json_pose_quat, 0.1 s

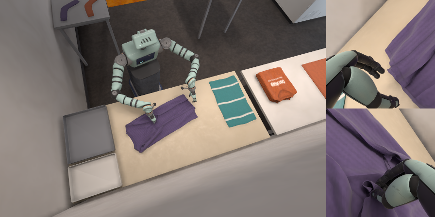R 673 -184 25, -10 0 -99, 99 3 -10, 0, tips 13 38 102, 17 48 105, 3 48 104. L 669 221 88, 0 0 -100, -100 -7 0, 48, tips 12 -9 105, 18 -69 105, 3 -69 106. Base. Camera 1051 -320 1430, -29 18 -94, 46 89 3
{"right": {"position": [0.673, -0.184, 0.025], "rotation": [0.035, -0.695, -0.717, 0.036], "gripper": 0.000, "thumb": [0.013, 0.038, 0.102], "index": [0.017, 0.048, 0.105], "middle": [0.003, 0.048, 0.104]}, "left": {"position": [0.669, 0.221, 0.088], "rotation": [0.000, 0.730, -0.684, -0.001], "gripper": 0.048, "thumb": [0.012, -0.009, 0.105], "index": [0.018, -0.069, 0.105], "middle": [0.003, -0.069, 0.106]}, "base": [0.000, 0.000, 0.000]}

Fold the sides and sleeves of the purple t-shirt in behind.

{"right": {"position": [0.675, -0.185, 0.035], "rotation": [0.035, -0.696, -0.716, 0.036], "thumb": [0.018, 0.063, 0.086], "index": [0.016, 0.026, 0.094], "middle": [0.004, 0.038, 0.099]}}
